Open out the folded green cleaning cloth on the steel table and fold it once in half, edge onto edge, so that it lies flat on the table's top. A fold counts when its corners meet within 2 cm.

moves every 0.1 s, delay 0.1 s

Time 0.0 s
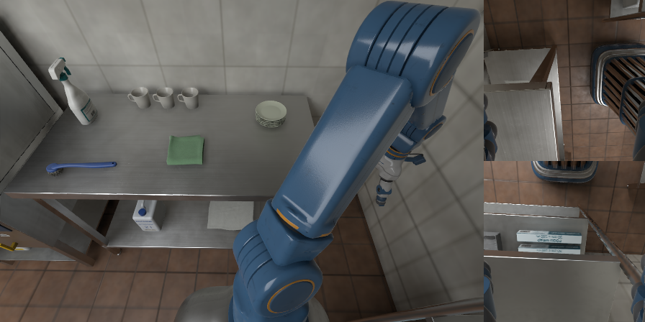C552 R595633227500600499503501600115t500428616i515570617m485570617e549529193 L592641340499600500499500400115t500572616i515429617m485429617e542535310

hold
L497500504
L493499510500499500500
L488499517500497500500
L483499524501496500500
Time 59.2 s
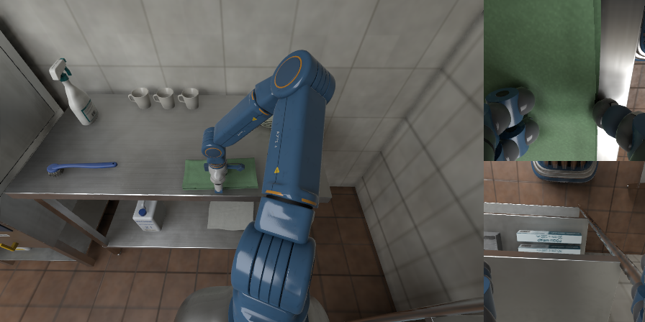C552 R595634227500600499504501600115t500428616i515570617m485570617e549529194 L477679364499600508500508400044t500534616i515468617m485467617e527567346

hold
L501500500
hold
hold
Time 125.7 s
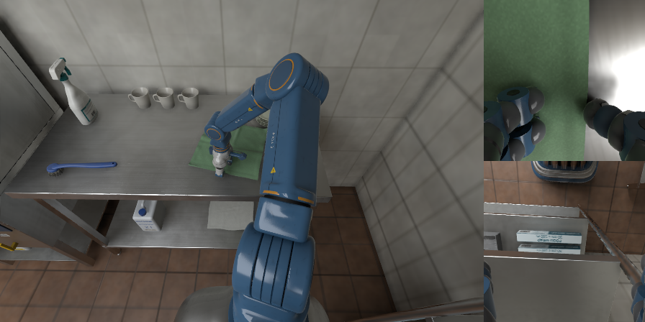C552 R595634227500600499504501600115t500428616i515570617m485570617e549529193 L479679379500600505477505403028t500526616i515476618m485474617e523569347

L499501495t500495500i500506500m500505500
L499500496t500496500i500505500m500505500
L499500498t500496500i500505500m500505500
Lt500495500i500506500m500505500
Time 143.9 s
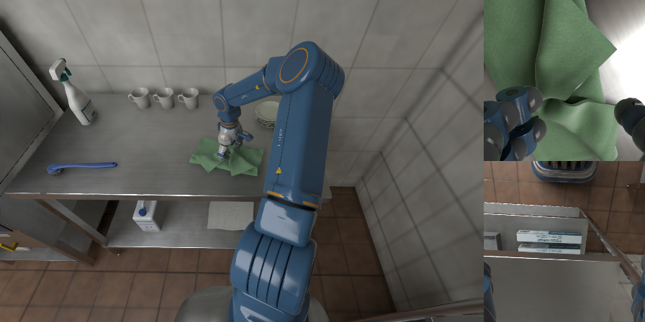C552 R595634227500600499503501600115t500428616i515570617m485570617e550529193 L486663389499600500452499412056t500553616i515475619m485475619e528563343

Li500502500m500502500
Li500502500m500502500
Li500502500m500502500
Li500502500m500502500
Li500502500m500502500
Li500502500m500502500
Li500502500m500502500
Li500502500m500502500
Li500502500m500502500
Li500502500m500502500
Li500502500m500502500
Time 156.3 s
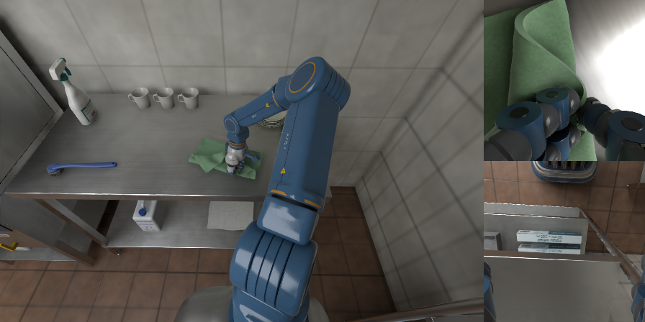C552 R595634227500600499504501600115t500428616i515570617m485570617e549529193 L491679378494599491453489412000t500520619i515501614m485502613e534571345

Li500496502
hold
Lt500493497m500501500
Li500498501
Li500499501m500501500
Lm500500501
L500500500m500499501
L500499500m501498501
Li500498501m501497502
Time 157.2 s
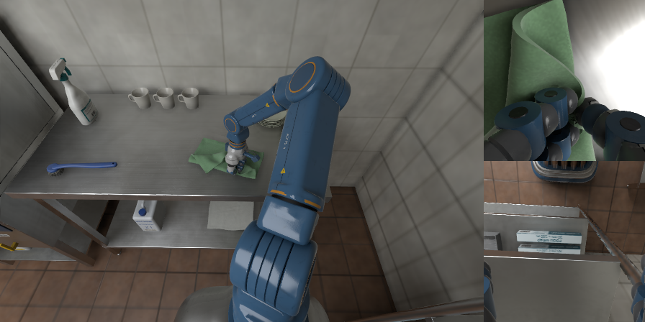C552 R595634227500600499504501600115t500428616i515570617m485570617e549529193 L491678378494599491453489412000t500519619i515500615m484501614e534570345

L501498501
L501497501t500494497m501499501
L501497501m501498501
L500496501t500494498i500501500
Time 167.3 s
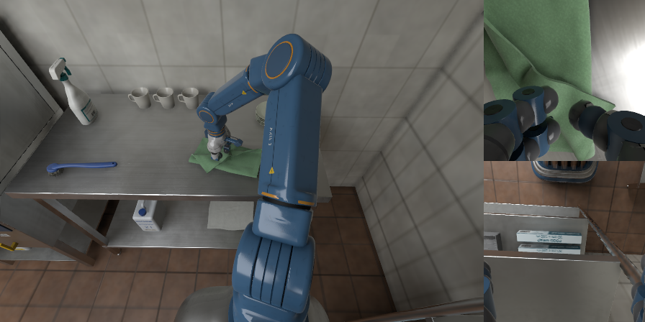C552 R595633227500600499504501600115t500428616i515570617m485570617e549529193 L474664384502599512470512405006t500515615i515486617m485486617e518560343

L478510497503490499500t500499499i500502499m500501499
L484513500503493499500t500501501i500499501m500499501
L490512502502495500500e496513507
L495510502501497500500t500501501
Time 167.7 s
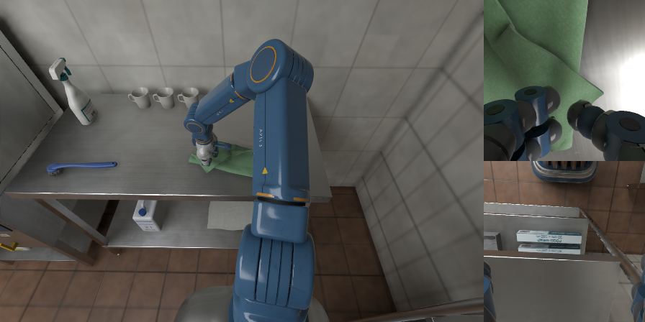C552 R595633227500600499504501600115t500428616i515570617m485570617e550529193 L465669383502599517484517403005t500514615i515487617m485487617e513564346

L498506500
L499502499
hold
hold
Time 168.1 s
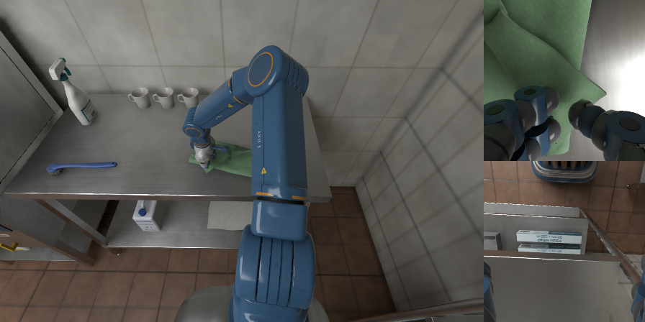C552 R595634227500600499504501600115t500428616i515570617m485570617e549529193 L464672383501598517486517403006t500515616i515487618m485486617e513566347

Lt500504500
hold
Lt500504500
Lt500505501
Lt500506501
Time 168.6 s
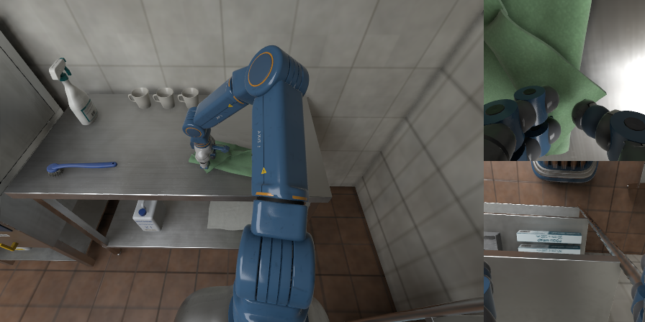C552 R595634227500600499503501600115t500428616i515570617m485570617e549529193 L464672383501598517486517403010t500518616i515487618m485486617e513566347

Lt500506501
Lt500506501
Lt500507501
Lt500507501
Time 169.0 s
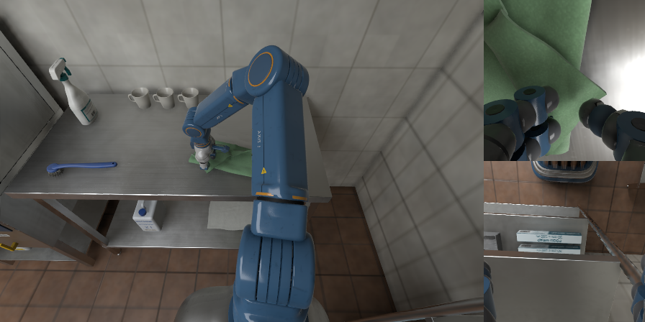C552 R595634227500600499504501600115t500428616i515570617m485570617e549529193 L464672383501598517486517403016t500525617i515487618m485486617e513566347

Lt500507501
Lt500507501
Lt500507501
Lt500507500
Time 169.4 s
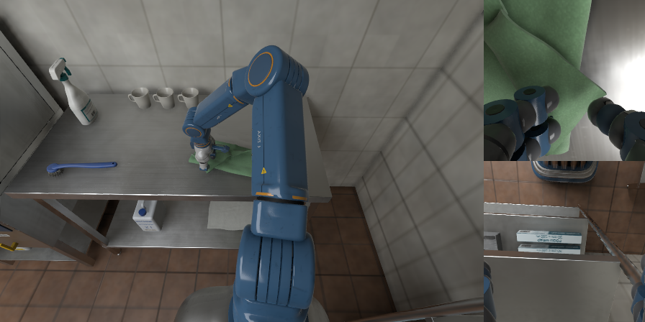C552 R595634227500600499504501600115t500428616i515570617m485570617e549529193 L464672383501598517486517403024t500533618i515487618m485486617e513566347

L500501500t500506500
L500502500t500506500
L499502500t500507500
L499503500t500507500
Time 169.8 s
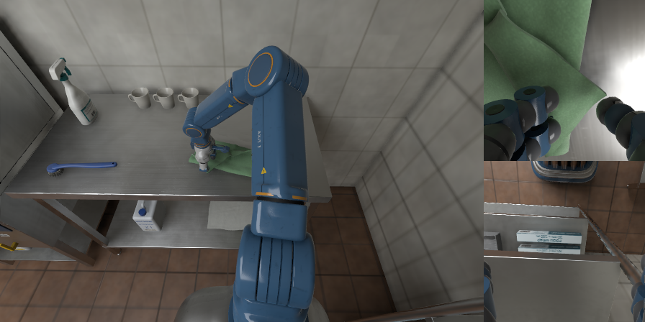C552 R595634227500600499504501600115t500428616i515570617m485570617e549529193 L464672383501598517486517403031t500540618i515487618m485486617e513566347

L500503499t500506499
L500503499t500506499
L499503500t500506499
L499503500t500506499
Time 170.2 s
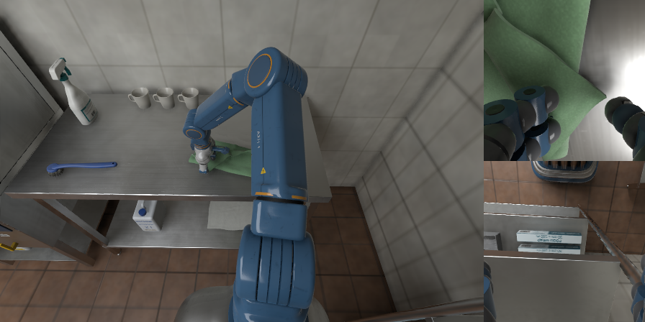C552 R595634227500600499504501600115t500428616i515570617m485570617e549529193 L464674383501598517486517403038t500547618i515487618m485486617e512567347

L500503500t500506499
L500503500t500506499
L500503500t500505499
L500503500
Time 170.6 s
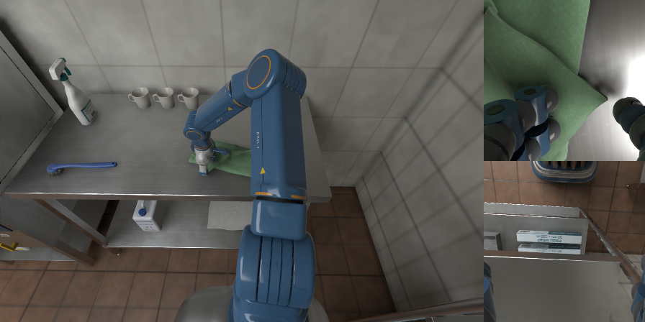C552 R595634227500600499503501600115t500428616i515570617m485570617e549529193 L464675383501598517486517403044t500553617i515487618m485486617e512568348

L500502499
L500502499
L499502500
hold
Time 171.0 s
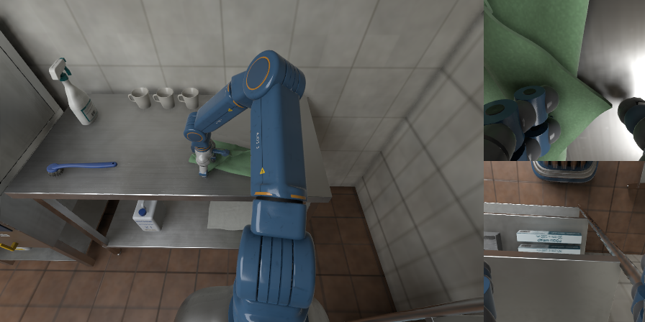C552 R595634227500600499504501600115t500428616i515570617m485570617e549529193 L464676383501598517486517403047t500555616i515487618m485486617e512569348

hold
L500500500
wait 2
L500501500499500500500
L501501500498500500500
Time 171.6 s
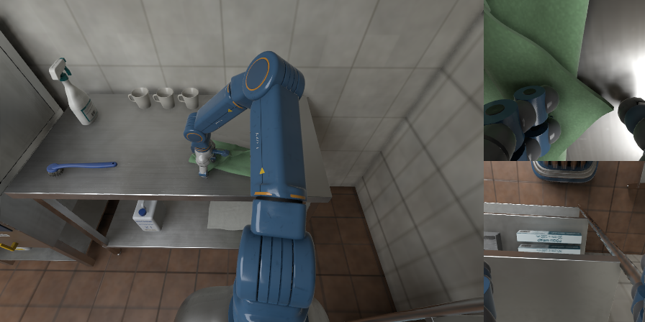C552 R595634227500600499503501600115t500428616i515570617m485570617e549529193 L464677383501599517486517402047t500555616i515487618m485486617e512570348

L501501500497500501500
L501501500497499501500
L501501500497500500500
L500501501497500500500
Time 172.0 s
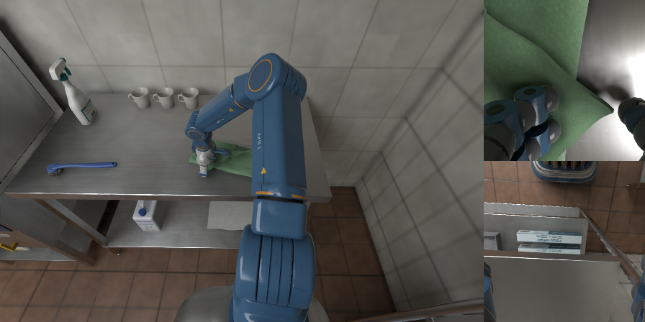C552 R595634227500600499503501600115t500428616i515570617m485570617e549529193 L464677383501599512486512402047t500555616i515487618m485486617e513571349

hold
hold
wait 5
Lt500493501
hold
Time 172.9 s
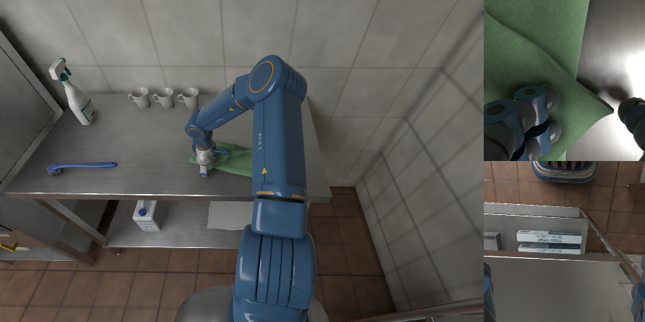C552 R595634227500600499503501600115t500428616i515570617m485570617e549529193 L464677383500599511486511402047t500555616i515487618m485486617e514572349

Lt500498502
Lt500498501
Lt500498501
Lt500496501
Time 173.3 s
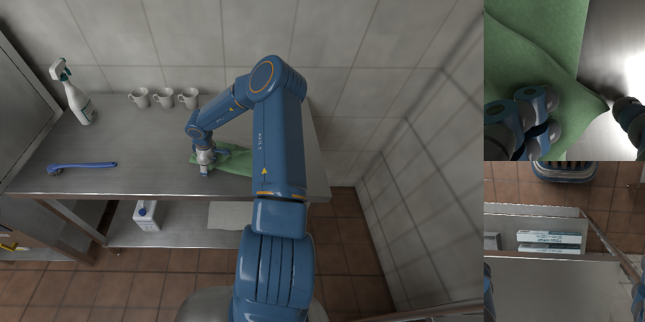C552 R595634227500600499504501600115t500428616i515570617m485570617e549529193 L464677383500599511486511402042t500550618i515487618m485486617e514572349

Lt500496501
Lt500496501
Lt500496501
Lt500495501
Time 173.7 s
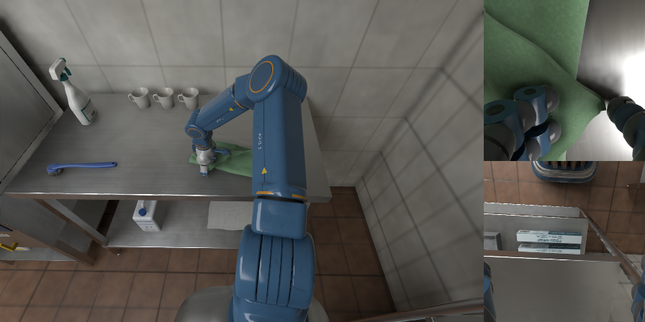C552 R595634227500600499503501600115t500428616i515570617m485570617e549529193 L464677383500599511486511402037t500546619i515487618m485486617e514572349

Lt500495500
Lt500495500
Lt500495500
Lt500495500
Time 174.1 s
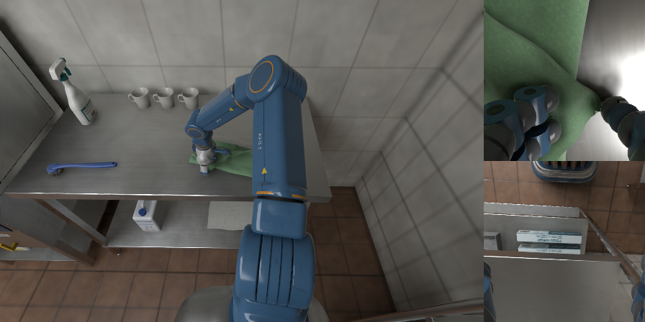C552 R595634227500600499504501600115t500428616i515570617m485570617e549529193 L464677383500599511486511402032t500541619i515487618m485486617e514572349

Lt500495500
Lt500495500
Lt500495500
Lt500495500
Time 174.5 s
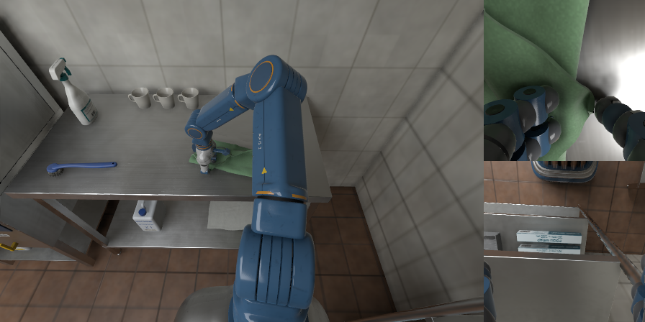C552 R595634227500600499504501600115t500428616i515570617m485570617e549529193 L464677383500599511486511402027t500535619i515487618m485486617e514572349

Lt500495500
Lt500495500
Lt500495499
Lt500495499
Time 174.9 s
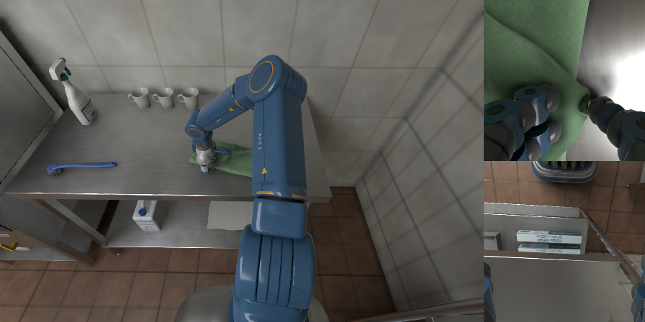C552 R595634227500600499503501600115t500428616i515570617m485570617e549529193 L464677383500599511486511402021t500530619i515487618m485486617e514572349

Lt500495499
Lt500495499
Lt500495499
Lt500496499
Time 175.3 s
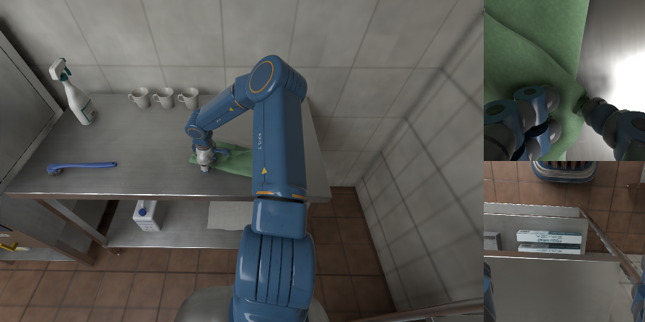C552 R595634227500600499503501600115t500428616i515570617m485570617e549529193 L464677383500599511486511402015t500524618i515487618m485486617e514572349

Lt500496499
Lt500496499
Lt500496499
Lt500496499
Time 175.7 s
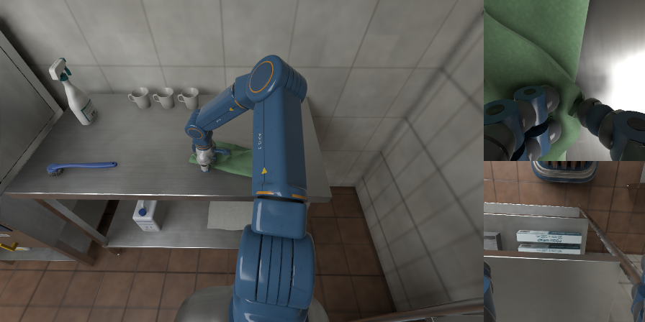C552 R595634227500600499503501600115t500428616i515570617m485570617e549529193 L464677383500599511486511402012t500521617i515487618m485486617e514572349

Lt500496499
Lt500496499
Lt500496499
Lt500495499
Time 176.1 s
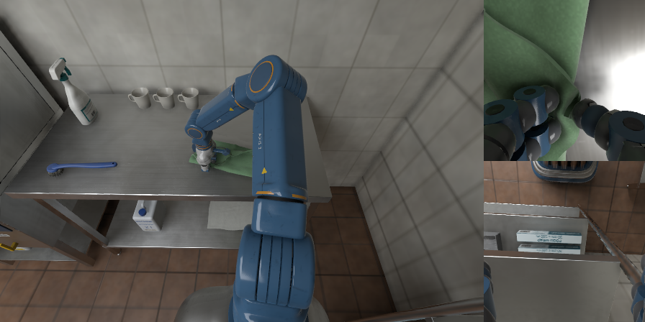C552 R595634227500600499504501600115t500428616i515570617m485570617e549529193 L464677383500599511486511402008t500517616i515487618m485486617e514572349

Lt500495498
Lt500495498
Lt500495497
Lt500495498
Lt500495498
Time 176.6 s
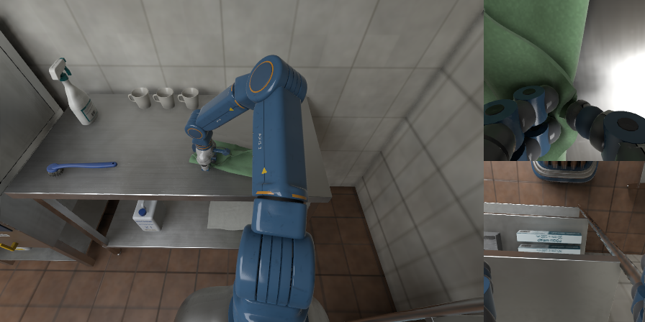C552 R595634227500600499503501600115t500428616i515570617m485570617e549529193 L464677383500599511486511402003t500511614i515486618m485486618e514572349

Lt500495498
Lm500501500
Lt500495497
Lt500495497
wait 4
Li500499499m500500499
Li500502500m500502500
hold
hold
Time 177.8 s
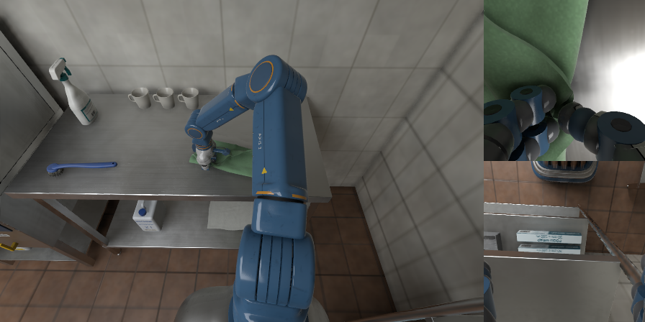C552 R595634227500600499503501600115t500428616i515570617m485570617e549529193 L464677383500599511486511402000t500507612i515484619m485485619e514572349

hold
Lm500502500
hold
Li500502500m500502500
Lm500502500
hold
Li500502500m500502500
hold
Li500502500m500502500
hold
